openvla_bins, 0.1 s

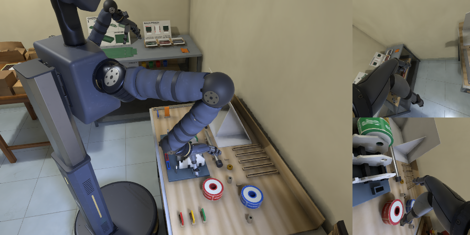R 124 199 966, 44 82 37, 66 -57 48, 96, tips 12 -14 122, 22 112 122, 4 115 124, -14 120 117, -31 110 99. L -265 -470 1357, 1 79 62, -67 46 -58, 96, tips 15 12 123, 21 -106 124, 4 -106 125, -13 -107 122, -28 -104 102. Base. Camera 891, -1 -79 -62

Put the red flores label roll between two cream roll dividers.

130 135 127 118 127 121 255 128 128 128 128 128 128 128 128 128 128 128 128 128 128 128 128 128 128 128 128 128 255 128 128 128 128 128 128 128 128 128 128 128 128 128 128 128 128 128 128
